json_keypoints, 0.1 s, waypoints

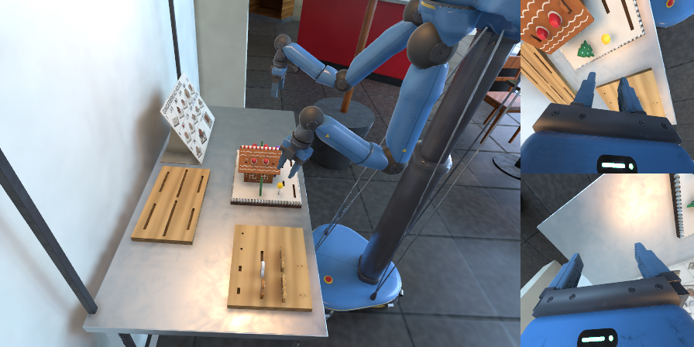R 584 -255 239, 0 0 -100, 0 100 0, 94. L 380 294 214, 23 0 -97, -91 35 -21, 42. Base. Camera 243 1095 872, 21 -73 -65, -94 -33 7
{"right": {"points": [583.2, -255.2, 359.3, 583.6, -312.1, 239.3, 583.5, -198.1, 239.4]}, "left": {"points": [353.0, 294.6, 331.2, 351.9, 305.2, 207.8, 408.1, 283.7, 220.8]}, "base": [0.0, 0.0, 0.000]}

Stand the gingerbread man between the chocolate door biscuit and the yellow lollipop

{"right": {"points": [583.0, -255.2, 358.4, 583.3, -312.2, 238.4, 583.3, -198.2, 238.4]}, "left": {"points": [333.0, 415.0, 314.5, 335.1, 430.5, 191.6, 384.1, 395.1, 203.4]}, "base": [-0.2, -0.1, 0.001]}
